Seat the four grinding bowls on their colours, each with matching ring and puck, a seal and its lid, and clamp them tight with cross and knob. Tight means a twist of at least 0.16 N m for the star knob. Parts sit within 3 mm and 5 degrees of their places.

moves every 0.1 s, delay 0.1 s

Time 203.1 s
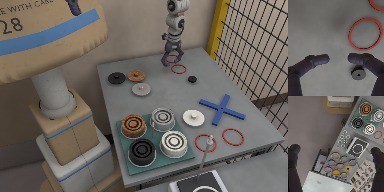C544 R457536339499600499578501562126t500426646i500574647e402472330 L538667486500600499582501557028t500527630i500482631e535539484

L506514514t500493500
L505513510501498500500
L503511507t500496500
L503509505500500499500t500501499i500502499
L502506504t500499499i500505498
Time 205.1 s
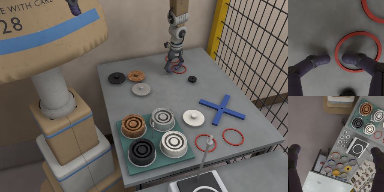C544 R457537339499600499578501562126t500426646i500574647e402472329 L542682493500600499580500560018t500518630i500483630e535557478

L499501500
hold
L499499500
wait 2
Lt500495500i500505500
hold
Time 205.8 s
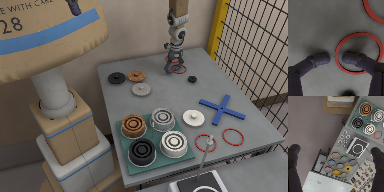C544 R457536339499600499578501562126t500426646i500574647e402472329 L542683493500600499580500560018t500517630i500483630e534559477

Lt500495500
Lt500496500i500505500
Li500505500
Lt500497500
Lt500496500i500505500
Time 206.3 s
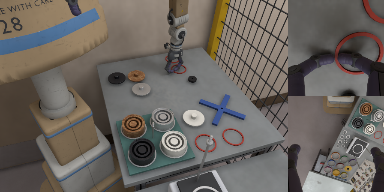C544 R457536339499600499578501562126t500426646i500574647e402472329 L542683493500600499580500560003t500510630i500491630e534559477

Lt500496500i500505500
Lt500501500i500501500
Lt500499498i500503498
Lt500498497i500505496
hold
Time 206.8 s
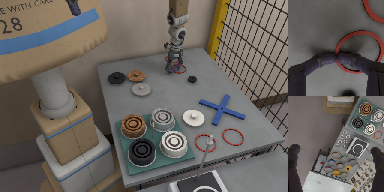C544 R457537339499600499578501562126t500426646i500574647e402472329 L542683493500600499580500560000t500509630i500493631e534558477

Lt500496498i500505497
hold
L499496500
L499493499
L498490499
L498489500
L499489500
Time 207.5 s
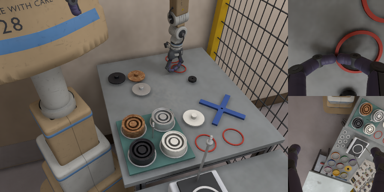C544 R457536339499600499578501562126t500426646i500574647e402472329 L542681493500600499580500560000t500509630i500493631e535556478

L499489500
L499489500
L499491500
hold
L499497500
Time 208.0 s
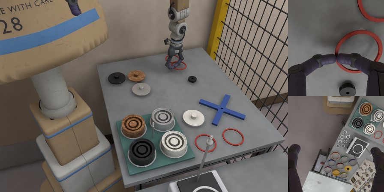C544 R457536339499600499578501562126t500426646i500574647e402472329 L542677493501600499580500560000t500509630i500493631e536551480

hold
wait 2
L499497500
L499495500
L499491500
L498488500
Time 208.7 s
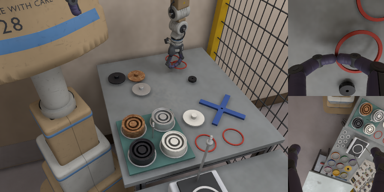C544 R457536339499600499578501562126t500426646i500574647e402472329 L543676493500600499580500560000t500509630i500493631e536550480

L499486500
L498484499
L498482499
L497480498
L494480492500499500500
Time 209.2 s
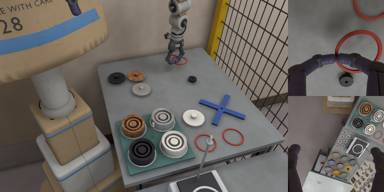C544 R457536339499600499578501562126t500426646i500574647e402472329 L542668492501600500580500560000t500509630i500493631e535543483

L491482486500498500500
L487488481500497501500
L483492477500497501500
L481495474500497500500
L480496472500497500500
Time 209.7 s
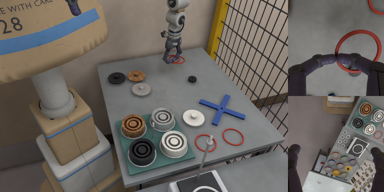C544 R457537339499600499578501562126t500426646i500574647e402472329 L537662483500600500578500563000t500509630i500493631e534535486

L480497469499497500500
L478497467499496500500
L477497466500496500500
L476497466500496500500
L476497466500496500500
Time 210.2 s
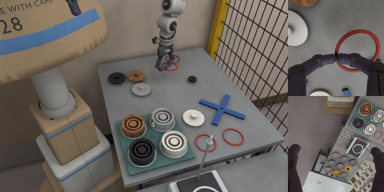C544 R457537339499600499578501562126t500426646i500574647e402472329 L526661467501600500573500568000t500509630i500493630e535536485

L478497466500496500500
L479497467500496501500
L480497467500496500500
L480497467500496500500
L479497466500496500500
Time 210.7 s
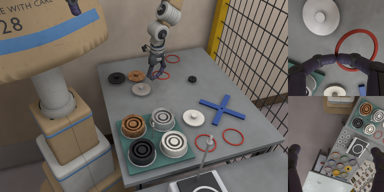C544 R457536339499600499578501562126t500426646i500574647e402472329 L515660449501600500568500573000t500509630i500493630e537544480

L479497466500496500500
L478498466500496500500e510527469
L479498467500496500500
L481498466500496500500
L482498465501495500500
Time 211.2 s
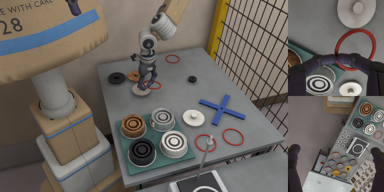C544 R457537339499600499578501562126t500426646i500574647e402472330 L505659432500600499563501578000t500509631i500493630e541557467

L483499465501495500500
L484500465501495500500
L484501466500496500500
L485500468500496499500
L486499471501496499500
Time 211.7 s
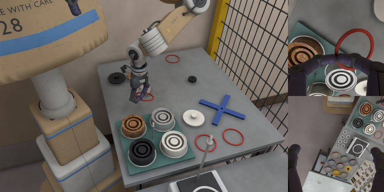C544 R457537339499600499578501562126t500426646i500574647e402472330 L497659413500600499556501583000t500509631i500493630e542570442

L486499473501496500500e492504455
L486500474500496500500e493499456
L487500476500496500500e492496459
L487499478500497500500e491495463
L489499479500497500500e491493467
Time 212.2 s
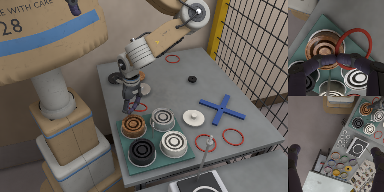C544 R457537339499600499578501562126t500426646i500574647e402472330 L491660400500600499550500586000t500509631i500493630e538572419

L490500480e491493472
L492502482501498500500
L495503484
L497504485500499500500
L498505487
